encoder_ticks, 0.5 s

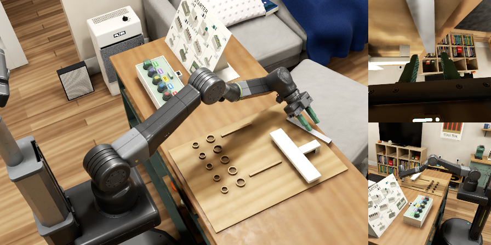R joints -12 85 30 -55 69 -74, 863 -43 60, 26 -72 -64, 94 34 0, 40. Torso joints 506. Base. Camera 7 -916 1432, 23 62 -75, 90 -43 -8
1912,3014,2391,1422,2828,1201,40,506,0,0,2048

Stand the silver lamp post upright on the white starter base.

1919,3037,2379,1422,2812,1201,40,506,0,0,2048
